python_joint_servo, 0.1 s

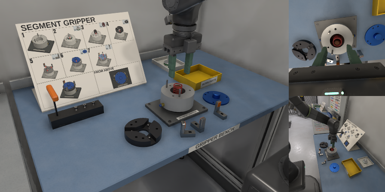R joints -23 23 95 0 61 27, 472 108 145, 0 0 -100, -6 -100 0, 50. Torso joints 438. Base. Camera -38 579 459, 72 -48 -51, -55 -84 1
arm.servo_j([-0.409, 0.410, 1.655, 0.002, 1.070, 0.464])
arm.gripper.move(0.050)
torso.move(0.438)
base.move(0.000, 0.000, 0.000)

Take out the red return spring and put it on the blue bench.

arm.servo_j([-0.408, 0.426, 1.668, -0.003, 1.043, 0.424])
